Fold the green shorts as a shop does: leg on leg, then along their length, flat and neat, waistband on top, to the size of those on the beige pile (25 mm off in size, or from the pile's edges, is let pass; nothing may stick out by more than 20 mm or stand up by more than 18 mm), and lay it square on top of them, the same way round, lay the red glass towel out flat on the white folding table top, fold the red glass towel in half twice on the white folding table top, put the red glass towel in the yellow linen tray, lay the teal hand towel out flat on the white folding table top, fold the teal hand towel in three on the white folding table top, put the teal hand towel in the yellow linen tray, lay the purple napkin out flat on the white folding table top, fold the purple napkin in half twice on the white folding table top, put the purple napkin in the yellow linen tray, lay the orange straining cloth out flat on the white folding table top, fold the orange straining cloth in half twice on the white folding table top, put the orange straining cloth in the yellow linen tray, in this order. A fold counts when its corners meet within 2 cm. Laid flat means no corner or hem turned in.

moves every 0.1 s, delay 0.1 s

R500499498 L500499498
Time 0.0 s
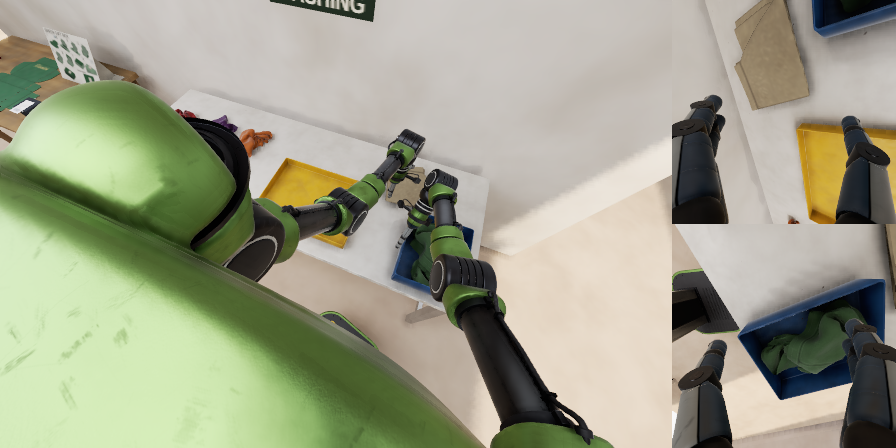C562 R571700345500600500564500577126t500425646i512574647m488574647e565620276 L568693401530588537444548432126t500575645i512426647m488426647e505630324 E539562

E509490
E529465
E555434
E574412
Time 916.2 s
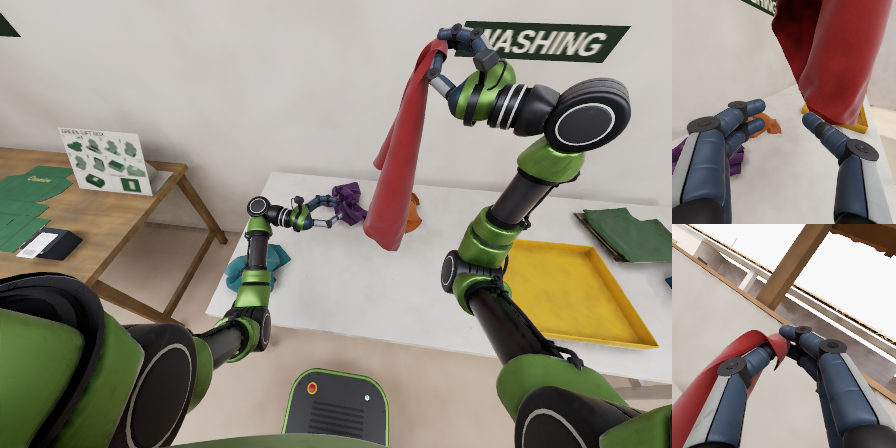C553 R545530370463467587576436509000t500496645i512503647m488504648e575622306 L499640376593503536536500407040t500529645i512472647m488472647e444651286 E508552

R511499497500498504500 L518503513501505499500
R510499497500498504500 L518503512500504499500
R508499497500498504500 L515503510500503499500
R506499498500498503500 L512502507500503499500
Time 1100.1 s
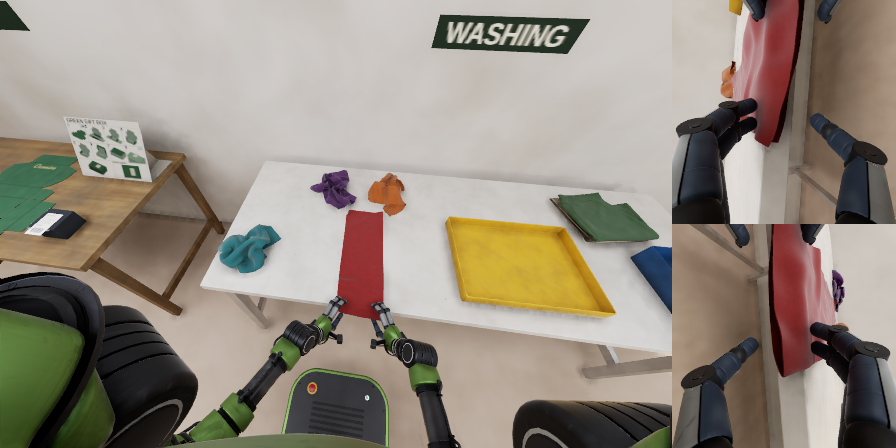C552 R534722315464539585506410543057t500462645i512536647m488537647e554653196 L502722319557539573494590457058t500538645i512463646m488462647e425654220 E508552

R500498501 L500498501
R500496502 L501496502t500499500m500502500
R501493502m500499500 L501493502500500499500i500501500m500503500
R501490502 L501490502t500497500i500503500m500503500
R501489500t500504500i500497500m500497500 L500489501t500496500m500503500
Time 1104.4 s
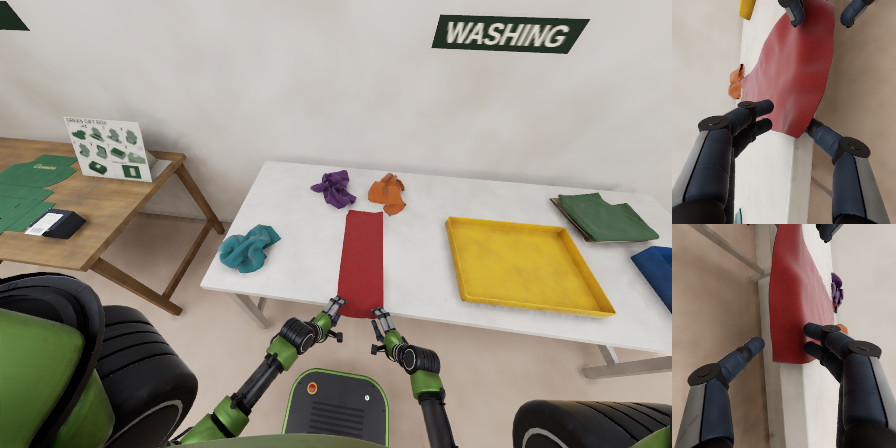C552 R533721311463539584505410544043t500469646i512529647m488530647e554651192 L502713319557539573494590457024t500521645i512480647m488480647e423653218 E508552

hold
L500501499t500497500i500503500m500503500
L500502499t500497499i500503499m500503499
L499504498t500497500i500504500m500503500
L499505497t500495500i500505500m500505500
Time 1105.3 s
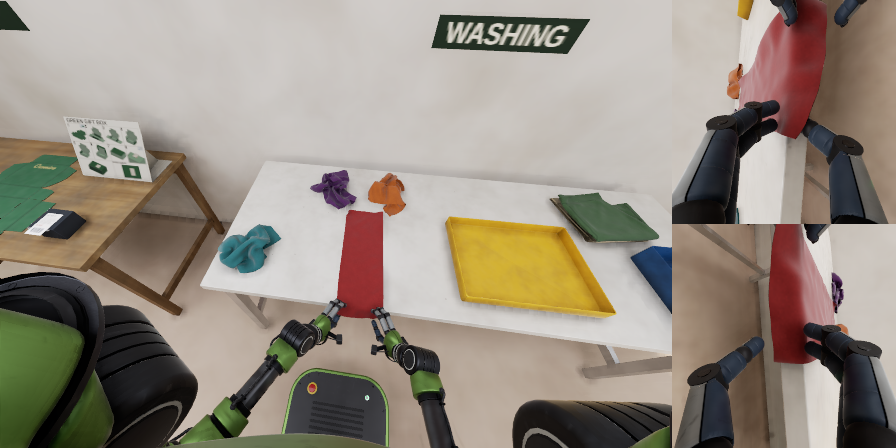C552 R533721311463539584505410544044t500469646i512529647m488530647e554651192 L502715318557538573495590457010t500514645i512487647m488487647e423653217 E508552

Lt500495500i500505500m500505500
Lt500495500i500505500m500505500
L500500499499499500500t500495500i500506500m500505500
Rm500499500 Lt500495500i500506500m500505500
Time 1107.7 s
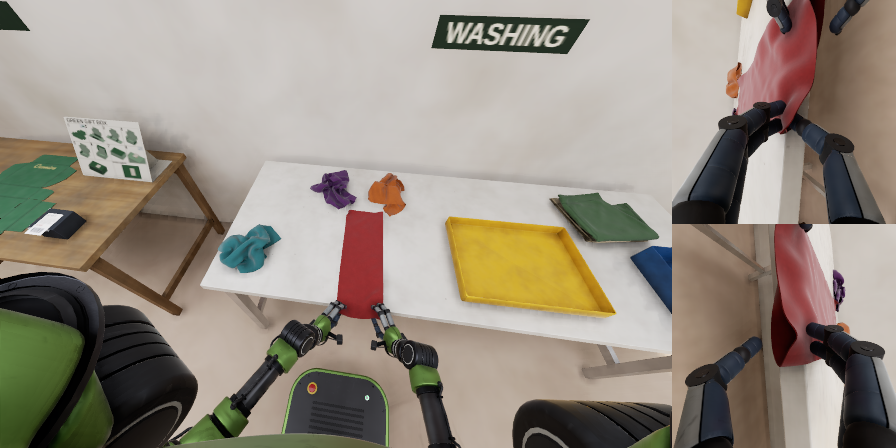C552 R534722315464540584506411545049t500468646i512531647m488536647e554652196 L502715318556539573495590456000t500509647i512494648m488493648e423653218 E508552

R501493502490500501500t500505499i500496499m500495499
R501492502490500502500t500505500i500494500m500493500
R501492502488500502500m500488500
R500492502487500502500t500504500i500495500m500489500
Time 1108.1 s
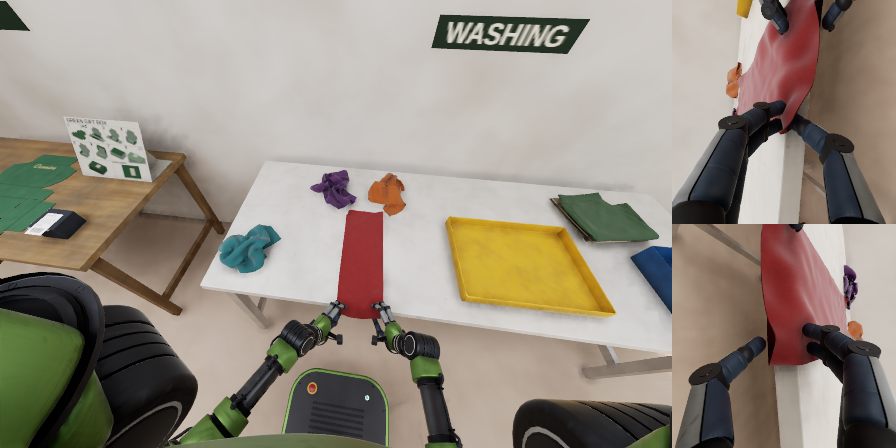C552 R534720315463548579507416554040t500472645i512527646m488531646e554653198 L502715318556539573495590456000t500509647i512494648m488493648e423653218 E508552

R500493502487500502500t500505500i500495500m500489500
R501495502489500501500t500505500i500495500m500494500
R501497502493500501500t500505500i500495500m500494500
Rt500503499i500498499m500496498
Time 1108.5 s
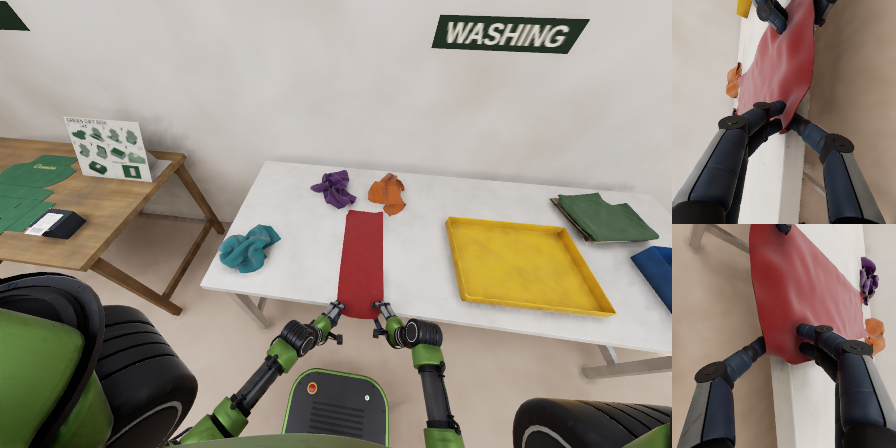C552 R534718316462559572509425566028t500477645i512521647m488524647e553655203 L502715318556539573495590456000t500509647i512494648m488493648e423653218 E508552

R500500500t500507497i500494498m500492497
R500500500499500500500t500512496i500491497m500488496
Rt500512496i500491497m500488497
Rt500508497
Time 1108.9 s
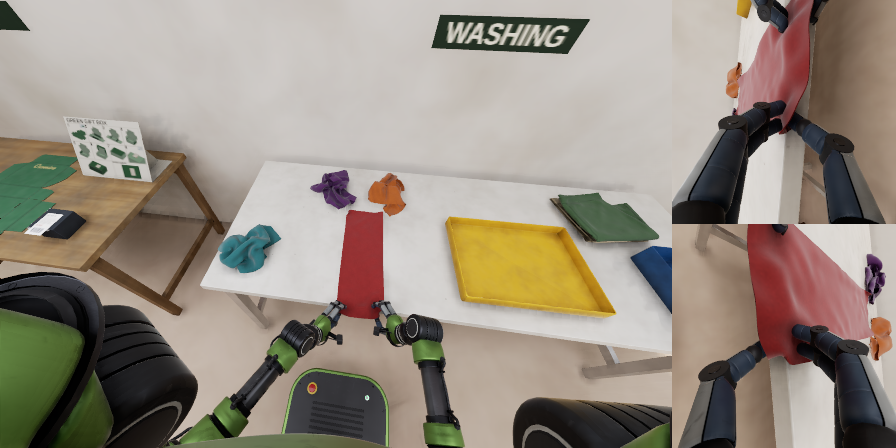C552 R534717316462561570509427568017t500484643i512515645m488521646e553656204 L502715317556539573495590456000t500509647i512494648m488493648e423653218 E508552

Rt500504499m500490498
R500502500t500501500i500499500m500492498
Rt500499501i500501501m500493499
Rt500497502i500502502m500494499
Rt500496502i500503502m500495500
R500502500m500496500
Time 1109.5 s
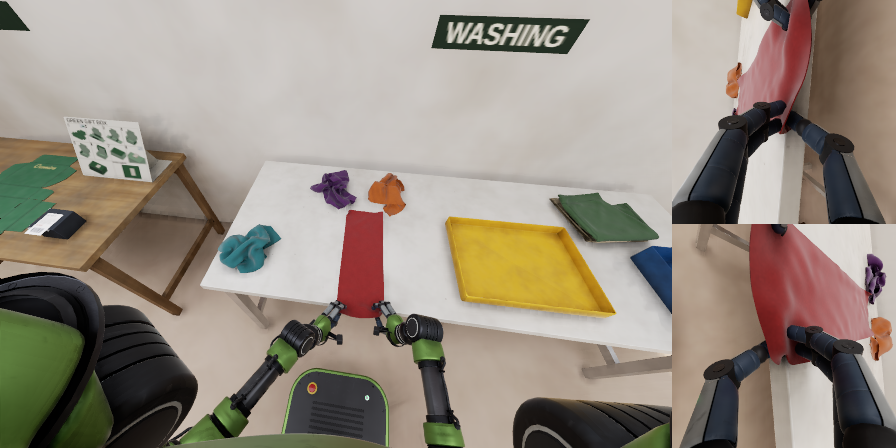C552 R534717316462561570509428568010t500488643i512511644m488519646e553656204 L502715318556539573495590456000t500509647i512494648m488493648e423653218 E508552

Rt500498501i500502501
Rt500498501
Ri500502501
Rm500496499
hold
Rt500499500
hold
hold
Rm500497500
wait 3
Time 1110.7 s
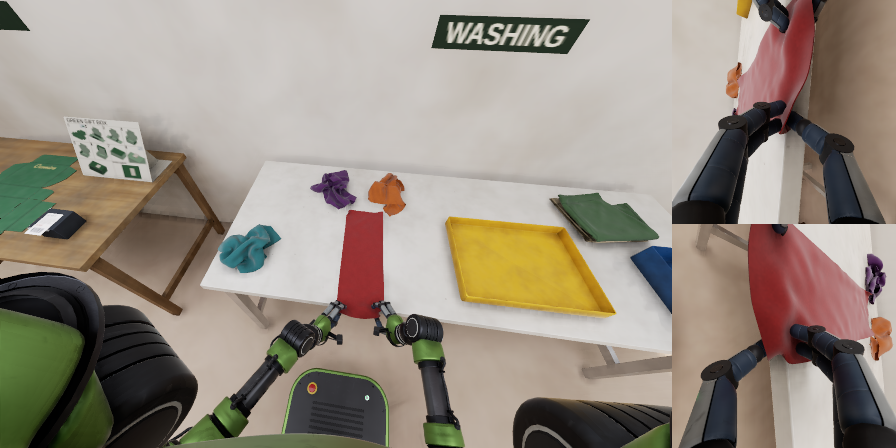C552 R534717316462561570509428568018t500483645i512515647m488520647e553656204 L502715318556539573495590456000t500509647i512494648m488493648e423653218 E508552

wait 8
R500500500501500500500
R500498500502500500500t500499500i500502500
R500496500504500500500t500498500i500503500m500498499
R500493499506500499500t500496501i500505500m500501500
R500492499509500499500m500502500
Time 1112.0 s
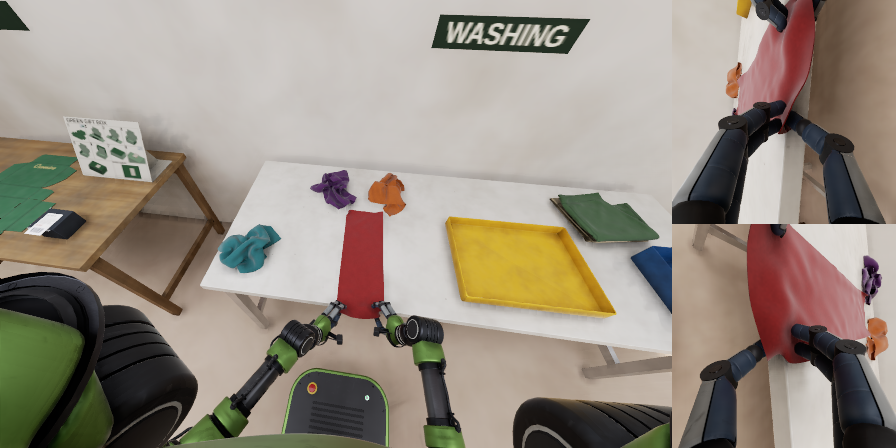C552 R534716316462559571509426566019t500481645i512517647m488518647e553656203 L502715317556539573495590456000t500509647i512494648m488493648e423653218 E508552

R499493498511500499500t500499500i500499500m500501500
R499496496513500499500t500506498i500495499m500495499
R499498494513500498500t500504500i500497500m500496500
R499501493510500498500t500504500i500495500m500495500
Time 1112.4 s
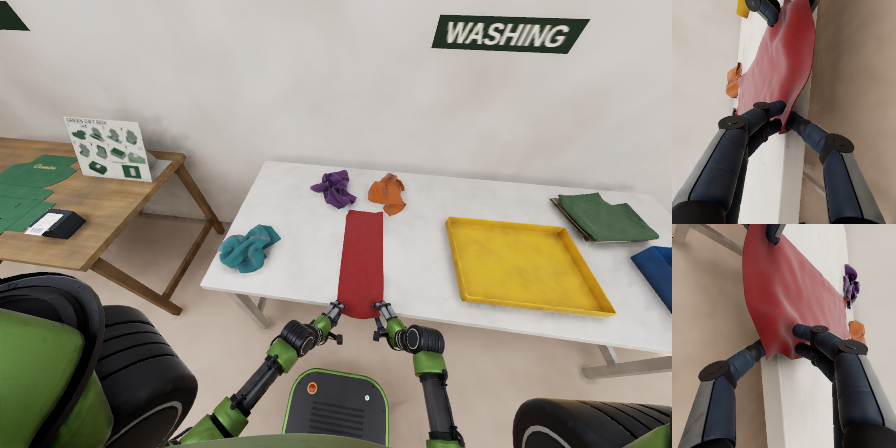C552 R534714315463549579508417556019t500482645i512517646m488518646e553653198 L502715317556539573495590456000t500509647i512494648m488493648e423653218 E508552

R499503494506500499500t500503501m500496501
R500504496t500504500i500496500m500495500
R500504498t500505500i500495500m500495500
Rt500505500i500495500m500494499
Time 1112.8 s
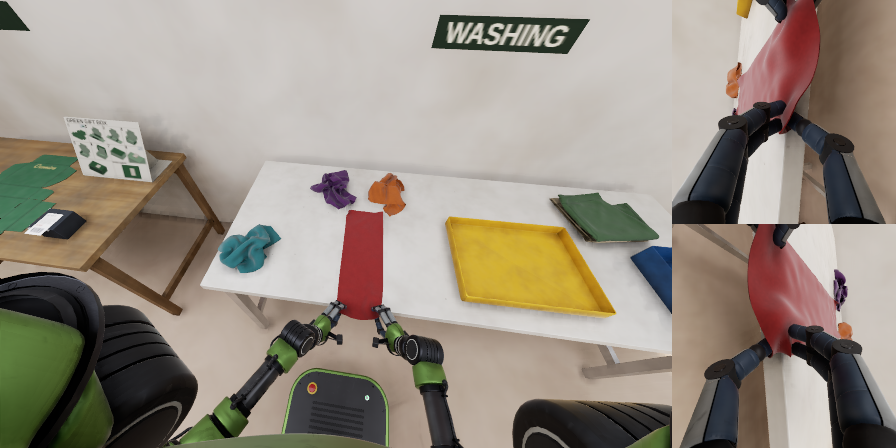C552 R534715313463544582507413550011t500485646i512513646m488514647e554651194 L502715318556539573495590456000t500509647i512494648m488493648e423653218 E508552

Rt500505500i500495500m500493499
Rt500505500i500495500m500493499
Rt500505500i500495500m500494500
Rt500506500i500495500m500494500
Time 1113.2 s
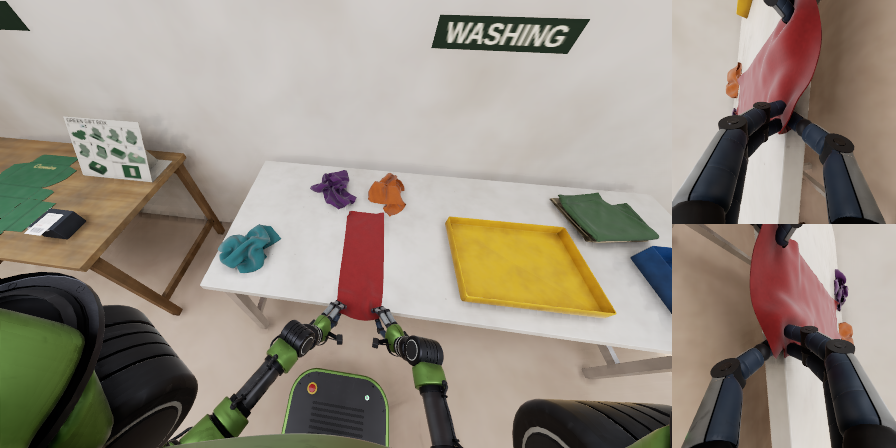C552 R534715313463544582507413550001t500490646i512508647m488509647e554651193 L502715317556539573495590456000t500509647i512494648m488493648e423653218 E508552

Rt500507499i500494499m500493499
Rt500502498i500493499m500497498
Rt500508497i500494498m500492497
Rt500513494i500491496m500488495
Rt500518492i500488494m500485494
hold
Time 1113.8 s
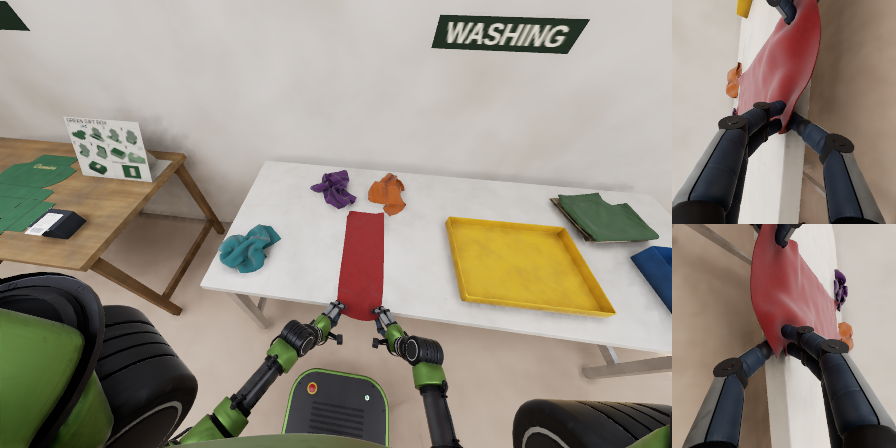C552 R534715313463544582507413549000t500491647i512505647m488509648e554651193 L502715318556539573495590456000t500509647i512494648m488493648e423653218 E508552

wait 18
R499496500501500500500 L500495500500500501500
R499490501503500500500 L501490500500501501500
R499483502505500499500 L501482500
R499478502506500499500 L501476499501501500500
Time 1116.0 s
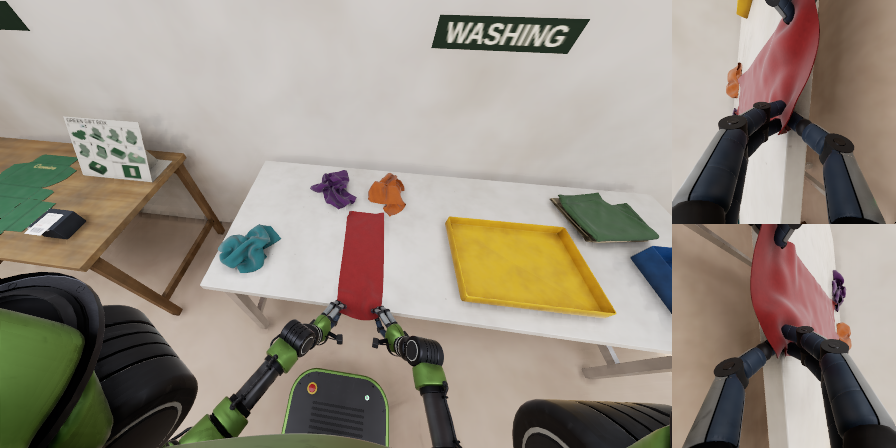C552 R534714313463543583507413548000t500491647i512504647m488508648e554651193 L502714317556540573494590456000t500509647i512494648m488493648e422653218 E508552

R499474501505499499500 L500473498502500500500
R499473501505499500500 L499472498503500500500
R499472501504500500500 L499471499504500500500
R499473501504500500500 L499471499504500499500
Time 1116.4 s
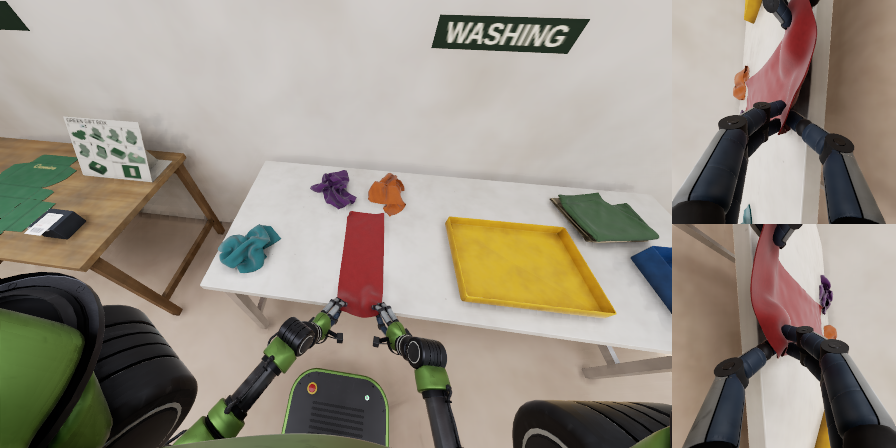C552 R533705314463538585505410543000t500491646i512504647m488508648e554650190 L502705317557538573494590457000t500509647i512494648m488493648e420651216 E508552

R499473500504500499500 L500471499504500499500
R500473501505500499500 L500472499504500499500
R500473501505500499500i500489495 L500471500505500499500
R500473501506500500500 L500472500506500499500
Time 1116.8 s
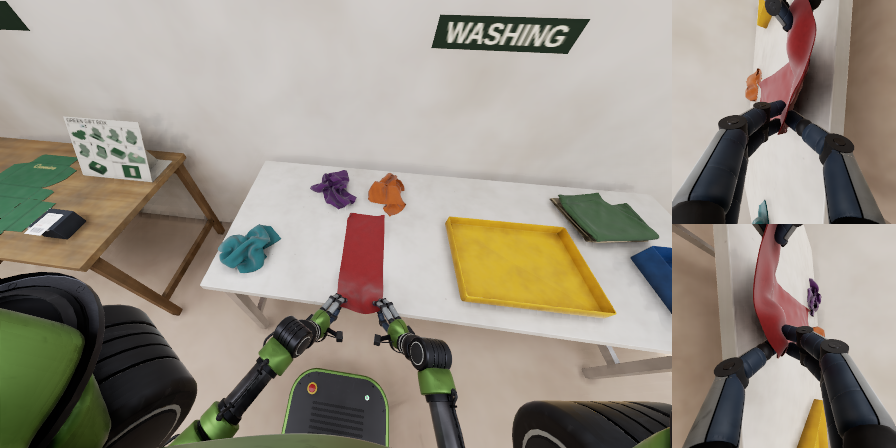C552 R533696314463534587505408538000t500492646i512504647m488508648e555648187 L502695317557535575494592462000t500509647i512494648m488493648e418650214 E508552

R500473501506500500500 L500471500507500499500
R500473502507500499500 L500471501507500499500
R500473502507500499500 L500471501507500499500
R500474502507500499500 L500472502506500499500
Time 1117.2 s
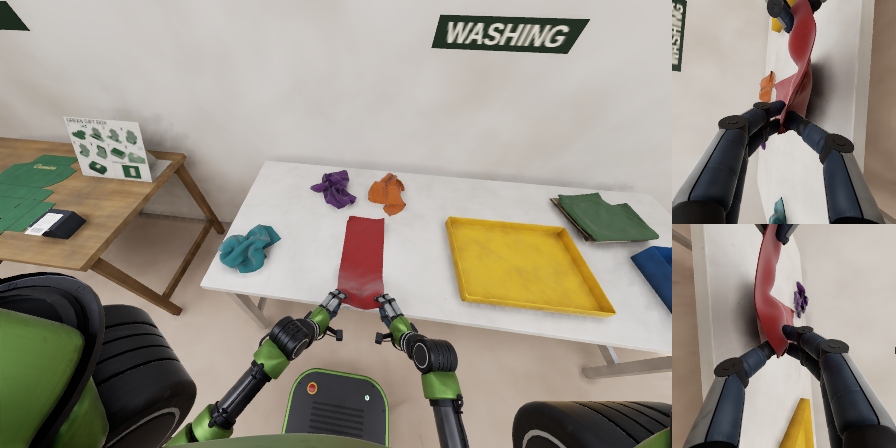C552 R533686315464528589504405532000t500492646i512504647m488507648e555647185 L502684317557528577495595469000t500509647i512494648m488493648e416649213 E508552

R500473502506500499500 L500472502506500499500
R499473502507500499500 L500472502507500499500
R499473502507500499500 L500472502507500499500
R500473502508500499500 L500472503508500499500
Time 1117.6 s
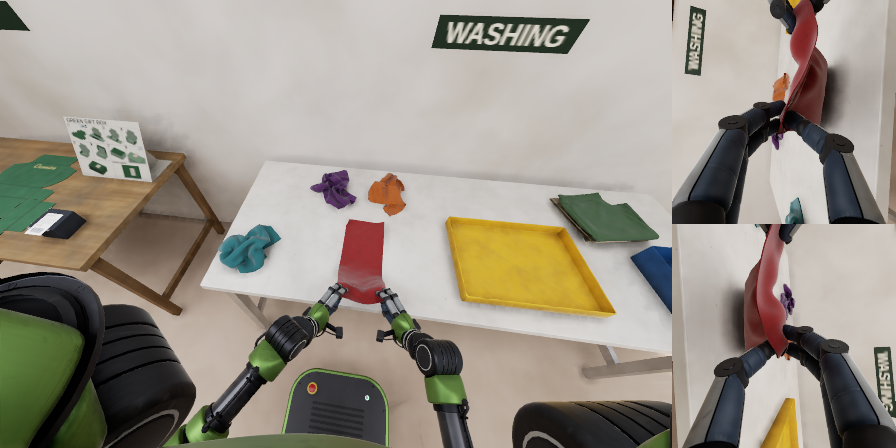C552 R533676315464522591503403524000t500492646i512504647m488507648e556646183 L502674318558522579496597476000t500509647i512494648m488493648e414648212 E508552

R500473503508500499500 L500472504508500499500
R500474503508500499500 L500472504508500498500
R500473504509500499500 L501471504509500498500
R501474504509500499500 L501473504508500499500
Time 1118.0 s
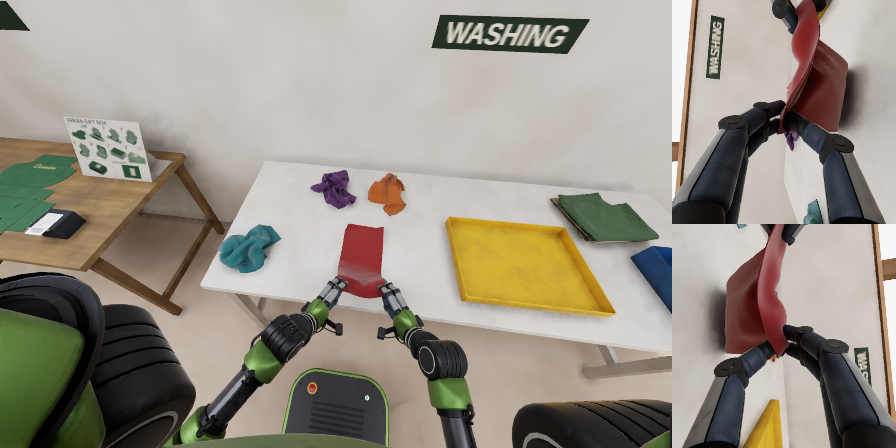C552 R533667316464513592502401515000t500492646i512504647m488507648e557645182 L501664319558514580497599485000t500509647i512494648m488493648e413647212 E508552

R501477503507500500500 L501477504507500499500
R501483502505500500500 L500483503505500499500
R500490501503500500500 L500489502504500499500
hold
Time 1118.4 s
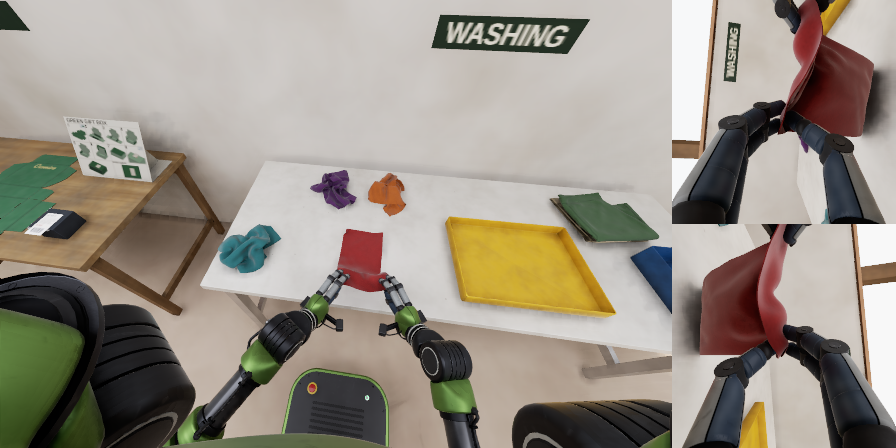C552 R533659318464506593501400506000t500492646i512504647m488507648e557644181 L502656320558506581499600493000t500509647i512494648m488493648e412647212 E508552

R500498500
hold
hold
hold
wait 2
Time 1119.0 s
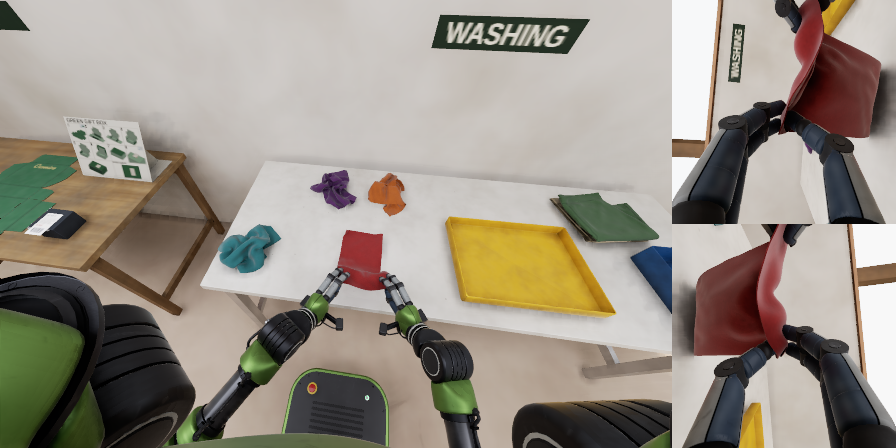C552 R533657318464504593501400505000t500492646i512504647m488507648e557644181 L502655320558504581499600495000t500509647i512494648m488493648e412647212 E508552

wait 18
R499501496502500499500 L500500496502500500500
R499501491505500499500 L499500492504499500500
R498501486508500499500 L499501487507499499500
R498501483510500499500 L498501485510500499500
R498502485512500498500 L498501487511500498500
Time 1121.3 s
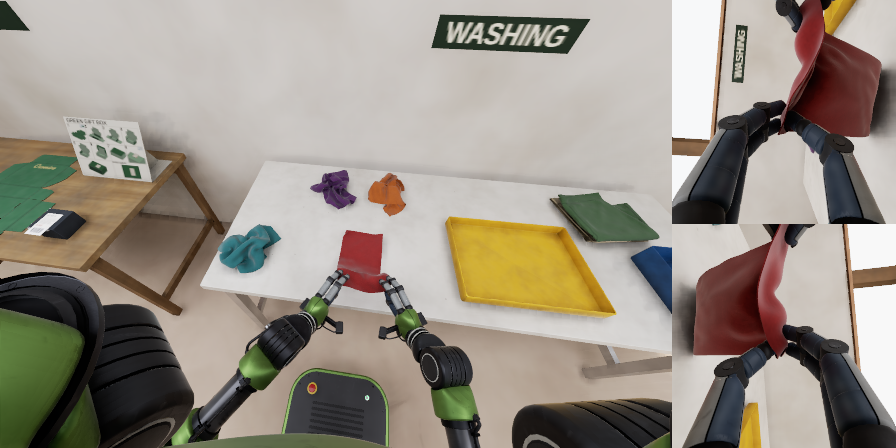C552 R533657315464500593500400500000t500492646i512504647m488507648e558641177 L501655318558501582499600499000t500509647i512494648m488493648e408645213 E508552

R499502490511501498500 L499501491510500498500
R500502497504501499500 L500501497504500499500
R501501502496500501500 L501501503497500500500
R502501508491500502500 L501501509491500501500
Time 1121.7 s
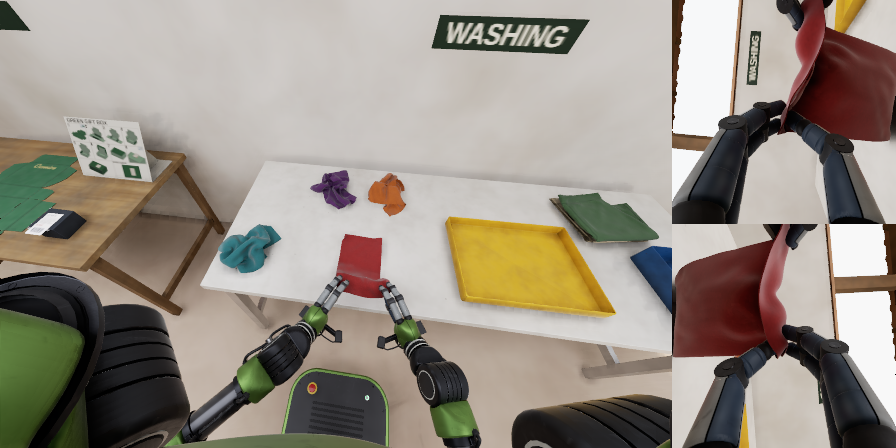C552 R532658311465490593498401489000t500492646i512504647m488507648e563637173 L501655315558491581501599510000t500509646i512494648m488493648e401642215 E508552

R502500512489500502500 L502501514488500502500
R502500515488500501500 L503501517488500502500
R503501517487500501500 L504502519488500502500
R503501518487500501500 L504502520488500502500
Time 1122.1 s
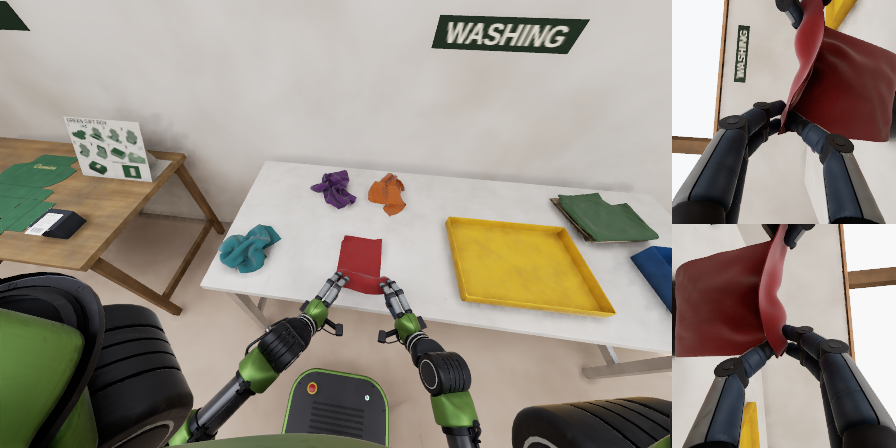C552 R533658315465501594500400501000t500492646i512504647m488507648e559641177 L502656319557502582499600498000t500509646i512494648m488493648e409646213 E508552

R503501519487500502500 L504503520487500502500
R503502519488500502500 L503503520487500502500
R503502519488500502500 L503503520487500502500
R503503519488500502500 L503503521488500502500
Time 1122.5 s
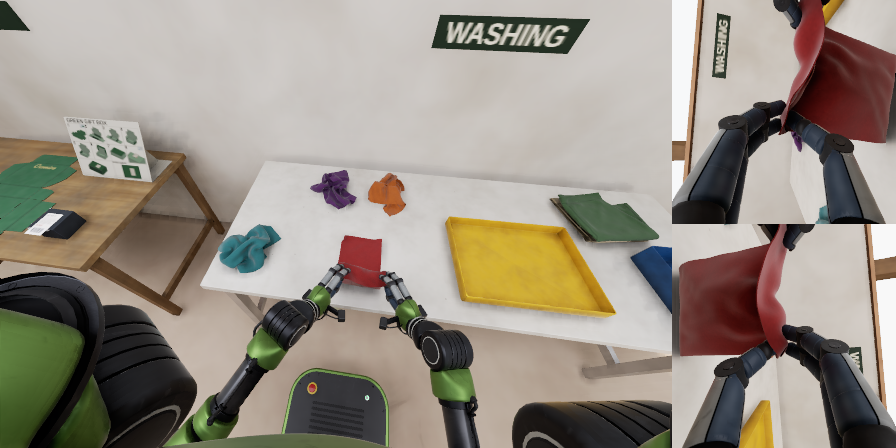C552 R534659321465514592502401516000t500492646i512504647m488507648e556648187 L503657325557515581497599483000t500509646i512494648m488493648e421652217 E508552

R503504520487500501500 L504504521488500501500
R504505520487500501500 L504505522488500501500
R503505521488500502500 L504506523487500502500
R503505521488500502500 L504507524487500502500
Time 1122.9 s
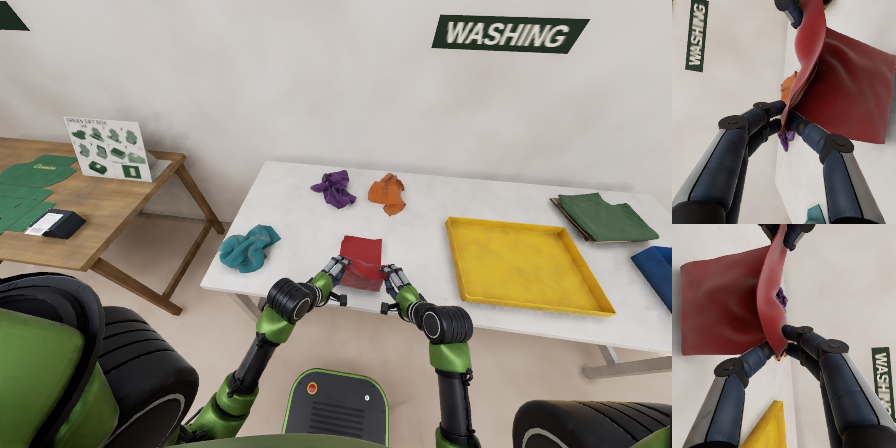C552 R535661328464527589504405531000t500492646i512504647m488507648e554655201 L504659333557528578496595469000t500509646i512494648m488493648e431657225 E508552

R503506522488500502500 L504508523487500502500
R504507522488500501500 L503508523488500502500
R503509521488500501500 L502510523489500502500
R503512521489500501500 L502512523490500502500
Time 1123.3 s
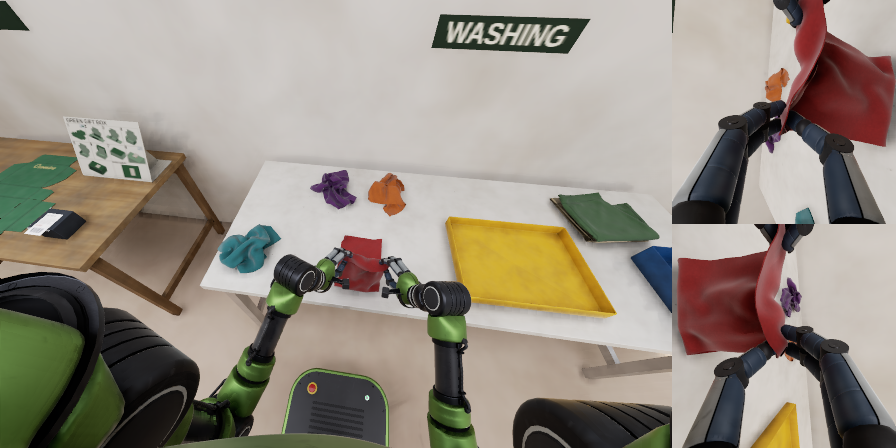C552 R536664335464539585506410544000t500492646i512504647m488507648e554659216 L505662341556540572494589455000t500509646i512494648m488493648e440660238 E508552

R503514520491500501500 L503515522491500501500
R503517520492500501500 L503518521492500501500
R503518519493500501500 L503520520493500501500
R502519518493500501500 L502521519493500501500
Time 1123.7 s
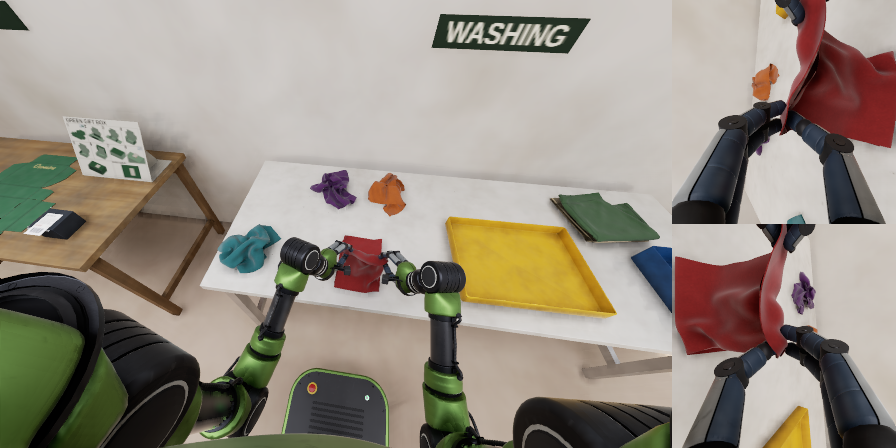C552 R537669343463549579507416554000t500492646i512504647m488507648e554661229 L506667349556549567493583445000t500509646i512494648m488493648e445661248 E508552

R502520518494500501500 L502522518493500501500
R503521517494500501500 L502522518494500501500
R503521517494500501500 L503521518494500501500
R503520518493500501500 L503521518494500501500
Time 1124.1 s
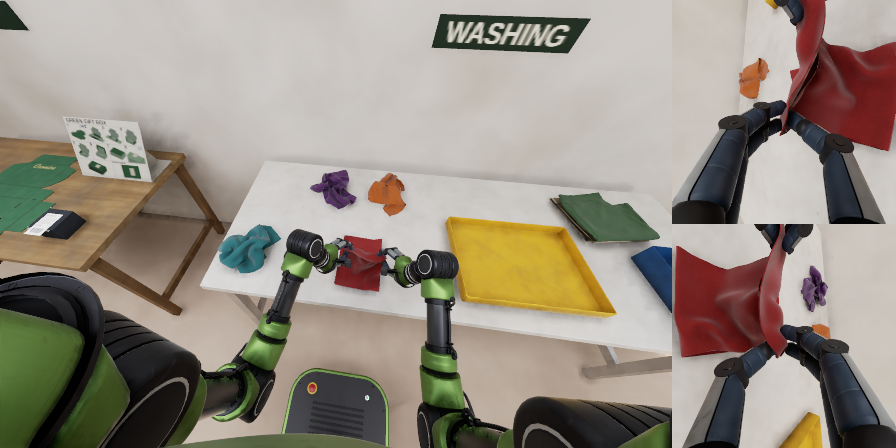C552 R538676349463554575508421561000t500492646i512504647m488507648e555661237 L507675356555555563492578438000t500509646i512494648m488493648e448661256 E508552

R503520518493500501500 L503520518493500501500
R503520519492500501500 L503520519493500501500
R503520519492500501500 L503520520492500501500
R503520519492500501500 L503521520492500501500
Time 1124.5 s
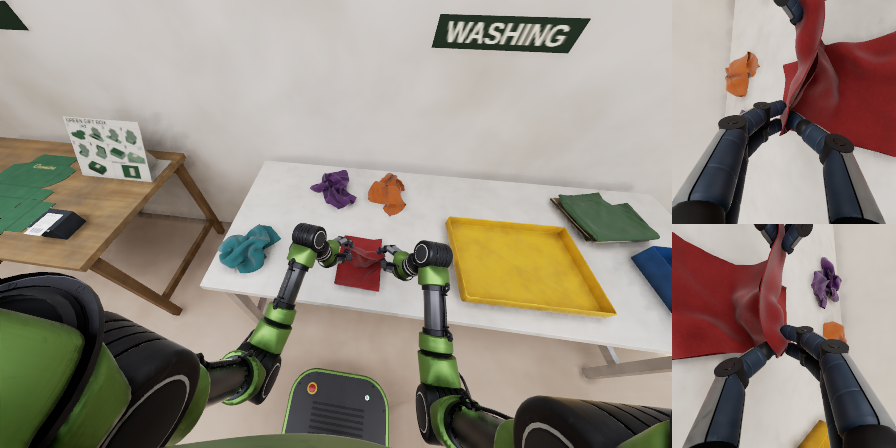C552 R539684356462560570509427568000t500492646i512504647m488507648e555660245 L508683362555561558491573432000t500509646i512494648m488493648e451660263 E508552

R503520519492500501500 L502520520492500502500
R503519519492500501500 L502520520492500502500
R503519519492500501500 L502520520492499501500
R503519520492500501500 L503521520492499501500
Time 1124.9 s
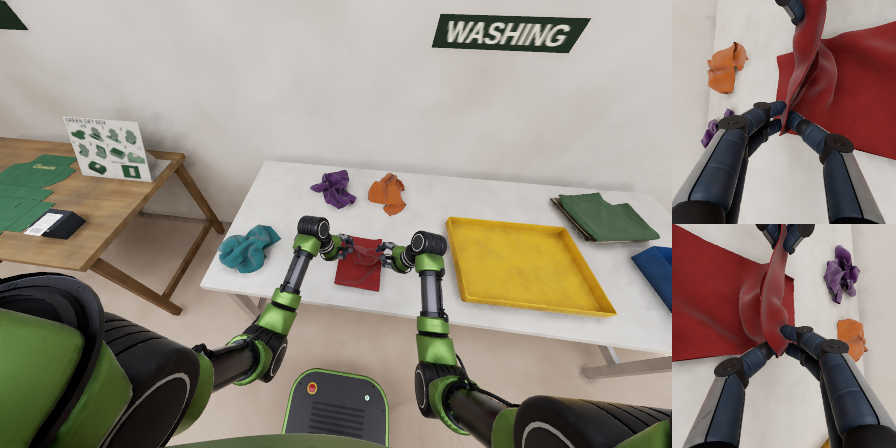C552 R540691363461566564510434574000t500492646i512504647m488507648e556658255 L509691369554567551490566425000t500509646i512494648m488493648e453657273 E508552

R504519520492500501500 L503520520492500501500
R504519520491500501500 L503519520491500502500
R503519519490500501500 L502519520490500502500
R502517519489500501500 L502518519489500502500
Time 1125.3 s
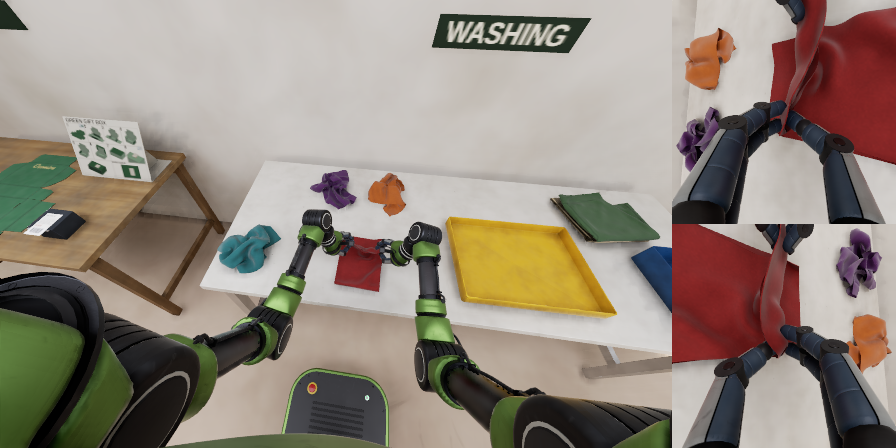C552 R541699370460572557511442581000t500492646i512504647m488507648e558655266 L510699377553572545489558419000t500509646i512494648m488493648e456653283 E508552

R502516518488500501500 L502516518488500502500
R503515517488500501500 L502514518488500502500
R503514516488500501500 L501513517488500501500
R502510513490500501500 L501511514490500501500
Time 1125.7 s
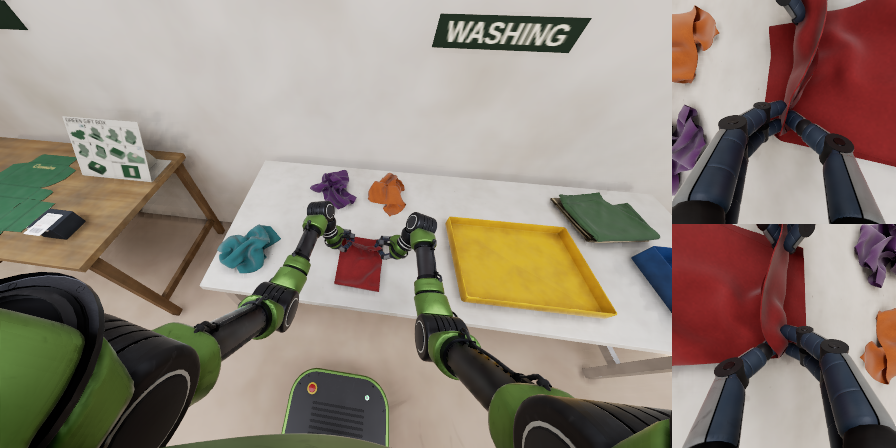C552 R542705376458578546511454588000t500492646i512504647m488507648e559649280 L511705383551579534488545412000t500509646i512494648m488493648e460646297 E508552

R501507510492500501500 L501508510492500501500
hold
hold
R500499499
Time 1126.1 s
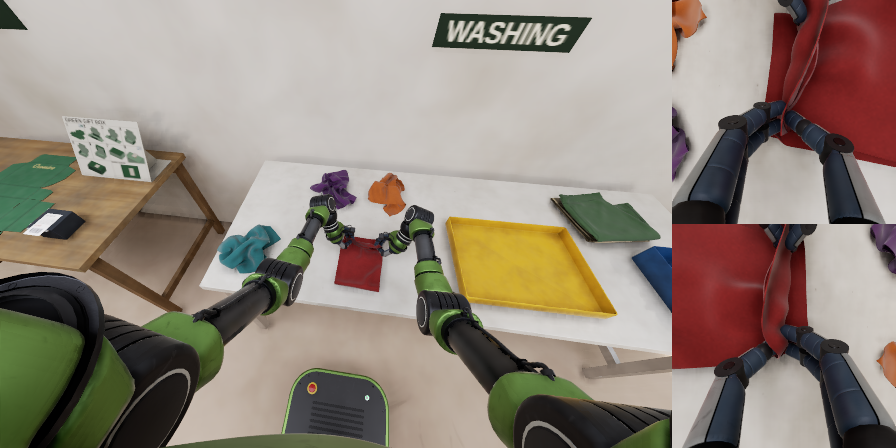C552 R544707382458582538513464592000t500492646i512504647m488507648e561640292 L513707390551583524486536408000t500508646i512494648m488493648e463636310 E508552

hold
hold
hold
hold
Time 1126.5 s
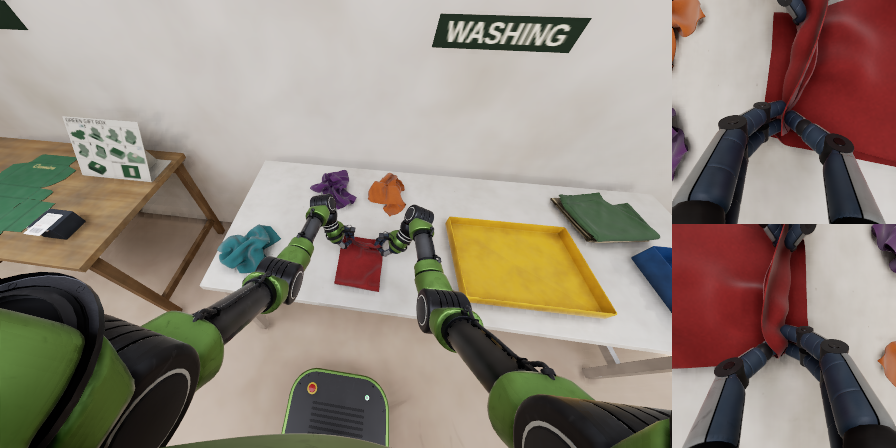C552 R542709380457582537512464593000t500492646i512504647m488507648e560641291 L511709387550583525488536407000t500508646i512494648m488493648e462637308 E508552

hold
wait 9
R500500499499500500500 L499500499499500500500
R500500500497500500500 L499501500497500501500
R501501502496500501500 L499502501495500501500
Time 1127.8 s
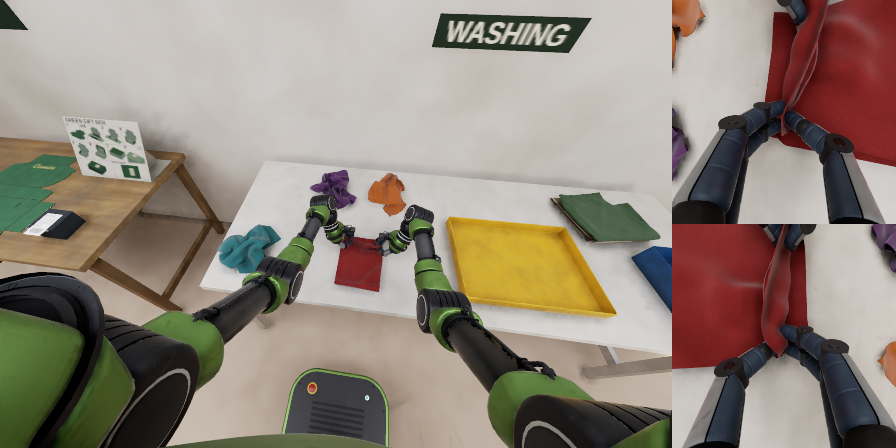C552 R542709380457582537512464593000t500492646i512504647m488507648e560641291 L511709387550583525488535407000t500508646i512494648m488493648e462637308 E508552

R501502502494501501500 L498503501494500501500
R502503503494501501500 L498504501493500501500
R501503502494500501500 L498504501493500501500
R501501502495500501500 L498504500494500501500
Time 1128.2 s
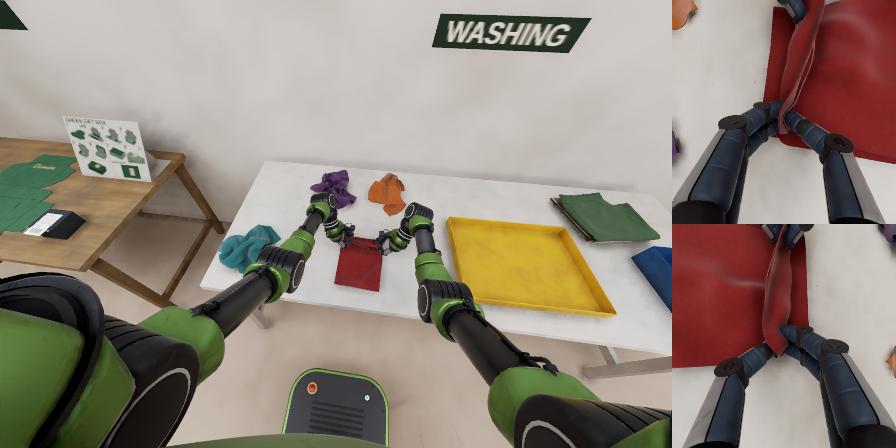C552 R543710381457584532513470595000t500492646i512504647m488507648e561637296 L511710388550585519487529405000t500508646i512494648m488493648e463631314 E508552

R501500501496500500500 L498503499495500501500e506462528
R500500500497500500500 Le505471520
Le503481512
hold
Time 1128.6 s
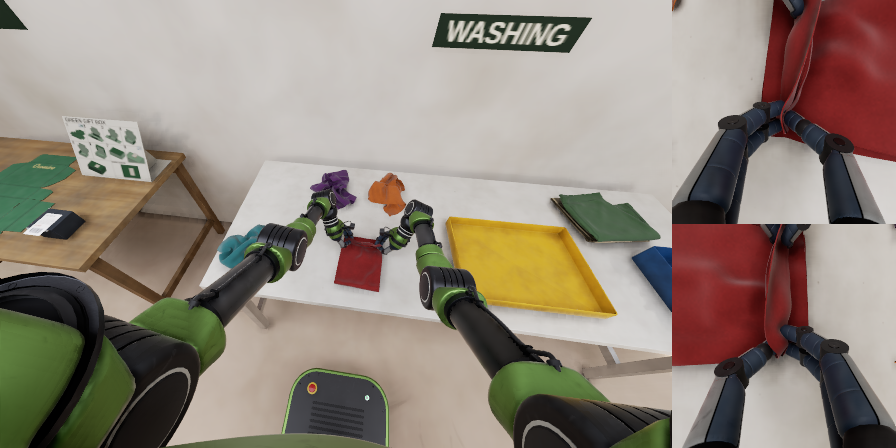C552 R545709384457586528514475596000t500492646i512504647m488507648e563630303 L513710391549586513486523404000t500508646i512494648m488493648e467618326 E508552

R500498498 L499498496
hold
hold
hold
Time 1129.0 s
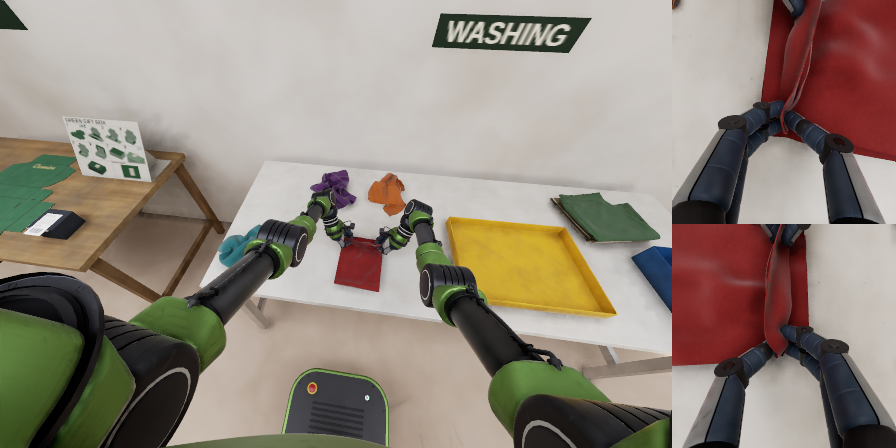C552 R543711382456586527513476596000t500492646i512504647m488507648e561631302 L510711389549586514487523403000t500508646i512494648m488493648e465619323 E508552

hold
hold
hold
R499498497
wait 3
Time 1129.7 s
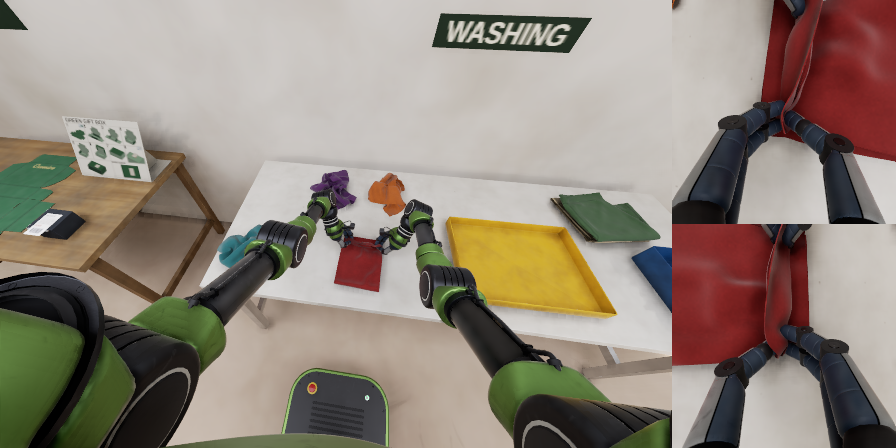C552 R545709384457586528514476596000t500492646i512504647m488507648e562630303 L513710391549586513486523404000t500508646i512494648m488493648e467618326 E508552

hold
R500499499
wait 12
R500498500502500500500t500515493i500490495 L499497499501500499500t500485493i500513494m500512494
R500497502503500500500t500510495i500495497m500492496 L499496501503500499500t500491495i500508496m500508496
R500496505506500499500t500496498i500508499m500505498 L500495504506499499500t500505498i500494498m500495498
